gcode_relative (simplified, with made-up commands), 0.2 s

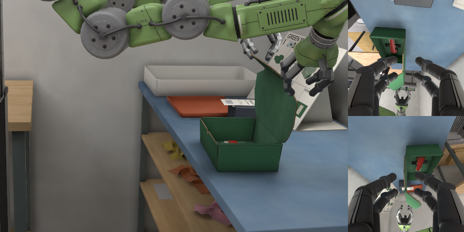R 654 -193 248, -1 59 -81, -100 1 2, 35, tips 18 -26 147, 18 25 147, -18 25 147, -18 -25 147. L 673 206 256, -7 -59 -81, 100 -1 -8, 34, tips 19 26 147, 18 -25 146, -18 -25 146, -18 25 147. Base. Camera 162 -1470 531, 15 95 -27, 99 -14 5

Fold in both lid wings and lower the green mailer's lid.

T1 G91 G1 X0.4 Y1.2 Z-0.7 A0.0 B0.0 C0.0 S35.1
T2 G91 G1 X-0.5 Y-0.4 Z-0.6 A0.0 B0.0 C0.0 S34.6
